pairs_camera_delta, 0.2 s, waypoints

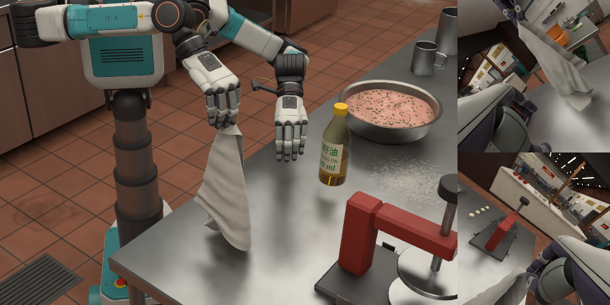R -6 -67 1162, 9 88 46, 68 29 -68, 0, tips 17 46 118, 21 59 122, 4 57 122, -12 53 120, -28 56 107. L 126 0 1405, -3 97 23, 6 -23 97, 54, tips 15 -13 122, 21 -82 123, 4 -82 123, -13 -82 119, -28 -84 106. Camera 914, 1 -84 -55

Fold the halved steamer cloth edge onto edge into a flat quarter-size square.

R: position x=+0 y=+0 z=+0 thumb thumb_x=+0 thumb_y=+7 thumb_z=-3 index index_x=-1 index_y=-10 index_z=-3 middle middle_x=+0 middle_y=-3 middle_z=-1 ring ring_x=+0 ring_y=+0 ring_z=+0 little little_x=+0 little_y=+1 little_z=+0 | L: position x=+0 y=+0 z=+0 grip=-1 thumb thumb_x=+0 thumb_y=+0 thumb_z=+0 index index_x=+0 index_y=+0 index_z=+0 middle middle_x=+0 middle_y=+0 middle_z=+0 ring ring_x=+0 ring_y=+0 ring_z=+0 little little_x=+0 little_y=+0 little_z=-1
